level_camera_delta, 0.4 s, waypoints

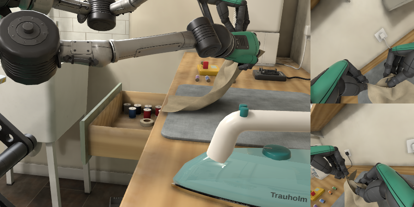R 211 141 876, 6 48 87, 98 -21 5, 0, tips 18 38 125, 22 53 126, 3 52 125, -12 47 122, -27 49 109. L 225 101 939, 29 96 -5, -94 30 17, 0, tips 14 -41 125, 23 -50 126, 4 -49 126, -12 -47 122, -28 -49 109. Camera 471, 1 31 95, 100 -3 0

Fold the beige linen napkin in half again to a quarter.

R459506494478489479500t499523491i497485494m501494497r500500499l500500500 L455514497495507479501t503475490i496514494m501508496r500500500l500500500
